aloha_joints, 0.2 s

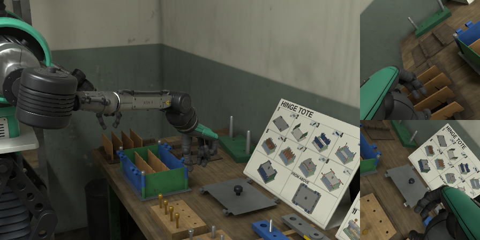R joints 46 87 -60 115 79 -41 4, 435 -328 203, 0 0 -100, 90 43 0, 31, tips 15 24 124, 24 70 125, 6 70 125, -10 40 66, -22 39 60. L joints 32 87 -66 132 21 -48 76, 371 292 132, 6 0 -100, -100 -3 -6, 26, tips 15 -27 124, 24 -67 126, 6 -67 125, -10 -40 66, -21 -39 60. Torso joints 419. Base. Camera -39 -1276 664, 39 87 -31, 91 -41 0
[0.564, 1.526, -1.158, 2.305, 0.363, -0.836, 1.319, 0.27, 0.015, -0.027, 0.124, 0.024, -0.067, 0.126, 0.006, -0.067, 0.125, -0.010, -0.040, 0.066, -0.021, -0.039, 0.060, 0.810, 1.514, -1.056, 2.000, 1.384, -0.719, 0.071, 0.32, 0.015, 0.024, 0.124, 0.024, 0.070, 0.125, 0.006, 0.070, 0.125, -0.010, 0.040, 0.066, -0.022, 0.039, 0.060, 0.419, 0.000, 0.000, 0.000]

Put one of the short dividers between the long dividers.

[0.522, 1.557, -1.188, 2.242, 0.315, -0.717, 1.328, 0.27, 0.015, -0.027, 0.124, 0.024, -0.067, 0.126, 0.006, -0.067, 0.125, -0.010, -0.040, 0.066, -0.021, -0.039, 0.059, 0.811, 1.511, -1.056, 1.998, 1.383, -0.722, 0.071, 0.33, 0.015, 0.024, 0.124, 0.024, 0.070, 0.125, 0.006, 0.070, 0.125, -0.010, 0.040, 0.066, -0.022, 0.039, 0.060, 0.419, 0.000, 0.000, 0.000]
